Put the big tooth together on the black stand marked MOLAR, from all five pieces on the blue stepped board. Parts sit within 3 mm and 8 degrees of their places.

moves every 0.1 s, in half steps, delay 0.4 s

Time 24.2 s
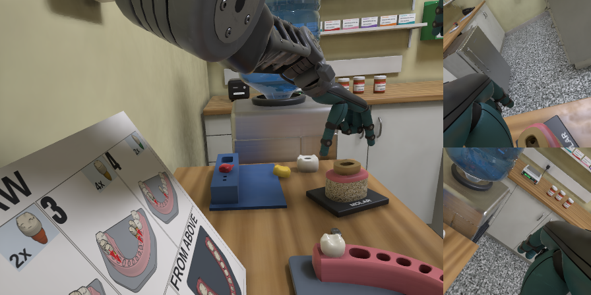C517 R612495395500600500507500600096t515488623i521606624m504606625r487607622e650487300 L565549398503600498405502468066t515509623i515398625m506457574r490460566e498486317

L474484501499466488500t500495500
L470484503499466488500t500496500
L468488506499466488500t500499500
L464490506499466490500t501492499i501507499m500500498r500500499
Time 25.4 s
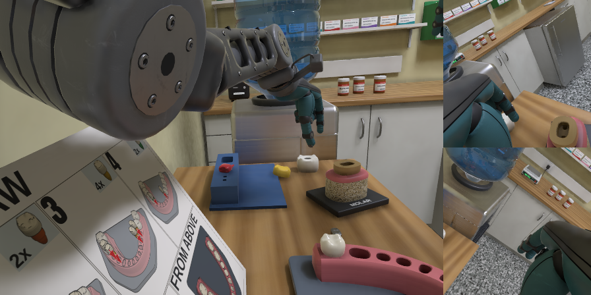C517 R612495395500600500507500600096t515488623i521606624m504606625r487607622e650487300 L547541401525597506452518414032t515486624i515421626m506457574r490460566e485497297

L451500510499464490500
L449502510499466490500e503508475
L449504510499466490500e494504481
L449506510499464490500e492502483
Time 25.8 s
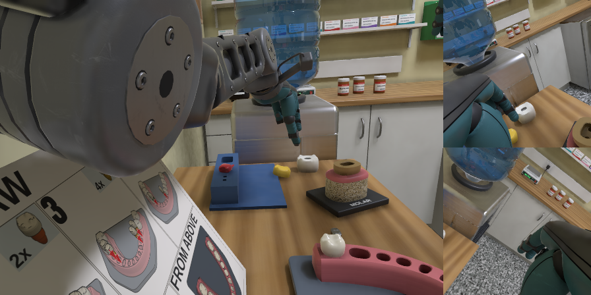C517 R612495395500600500507500600096t515488623i521606624m504606625r487607622e650487300 L537540403531594512478520405032t515486624i515421626m506456574r490460566e486500289

L451506510499464488500e496502486
L451506511499466488500e501504488
L453506511499466490500e505504489
L455508511499466490500e507502493
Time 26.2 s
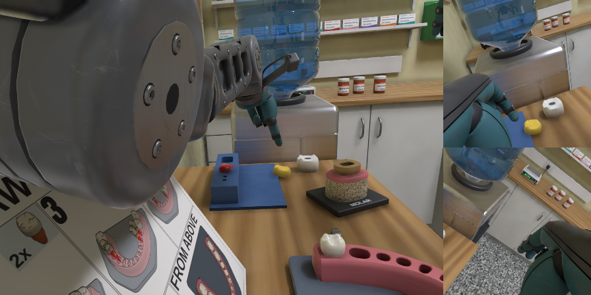C517 R612495395500600500507500600096t515488623i521606624m504606625r487607622e650487300 L527541405534592519501520402032t515486624i515421626m506456574r490460566e486501286

L457508511499466490500e509502495
L459510511499464490500e514502498
L461512512499464488500e516502500
L465512512499466488500e517502504
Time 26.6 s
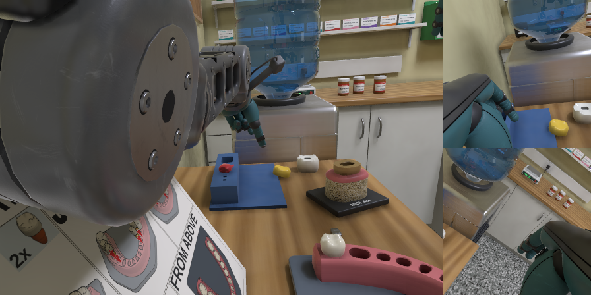C517 R612495395500600500507500600096t515488623i521606624m504606625r487607622e650487300 L517542408536589527528517406032t515486624i515421626m506456574r490460566e486502283

L465510512499466490500e517502506
L467510512499464490500e517500508
L471514511499464490500e517498512
L475518511499464490500e516498516
